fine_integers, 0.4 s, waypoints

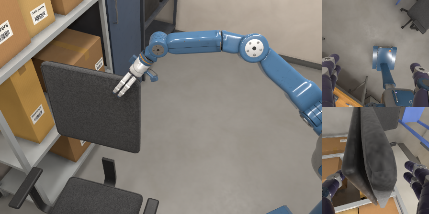R 658 -663 389, 52 -22 -83, 64 74 21, 108, tips 0 -64 146, 12 62 147, -12 62 147. L 550 225 623, 0 0 -100, 0 -100 0, 126, tips 0 75 145, 12 -74 147, -12 -74 147. Camera 894 182 1188, -29 -62 -73, -92 40 3
65834,-66336,38894,9633,23533,-67,10850,0,-6381,14560,1152,6169,14660,-1151,6189,14709,55046,22513,62304,-31412,8,30,12610,0,7515,14544,1152,-7409,14653,-1151,-7409,14653

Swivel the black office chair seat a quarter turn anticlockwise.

65560,-66085,40154,9706,23519,-107,11719,0,-6720,14560,1152,6626,14661,-1152,6728,14708,55088,22549,62375,-31414,6,70,12610,0,7515,14544,1151,-7409,14653,-1152,-7409,14653
